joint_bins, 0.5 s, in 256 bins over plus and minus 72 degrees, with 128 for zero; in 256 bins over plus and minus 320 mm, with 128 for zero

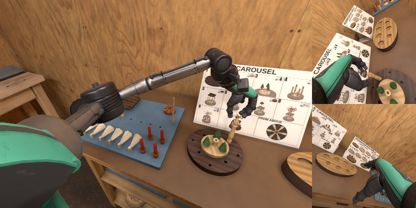R joints 110 113 -75 130 -92 67 -161, 382 -416 332, 25 0 -97, 97 0 25, 96, tips 15 -12 123, 21 106 124, 4 106 125, -13 107 122, -28 104 102. L joints 76 35 -63 89 73 -68 0, 577 66 178, 2 0 -100, -68 73 -1, 29, tips 15 -25 125, 24 -69 125, 6 -69 125, -10 -39 65, -21 -39 58. Torso joints 288. Base. Head 36 32. Camera 108 53 510, 64 50 -58, 59 -80 -5

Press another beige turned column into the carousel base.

128 128 128 128 128 128 128 255 128 128 128 128 128 128 128 128 128 128 128 128 128 128 128 124 160 138 146 146 124 116 77 128 128 128 128 128 128 128 128 128 128 128 128 128 128 128 127 128 128 128 128 128
